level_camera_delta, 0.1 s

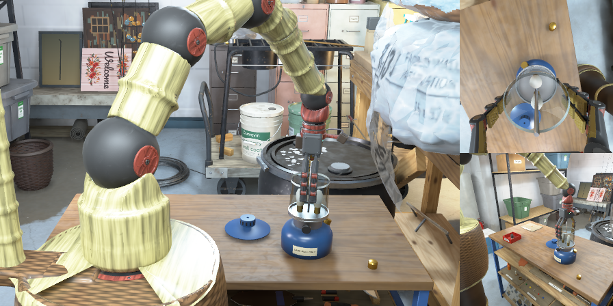R 232 624 1378, 0 100 0, -22 0 -98, 108. Camera 810, 0 35 94, 100 -1 0

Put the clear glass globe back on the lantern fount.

R500502500501500500524
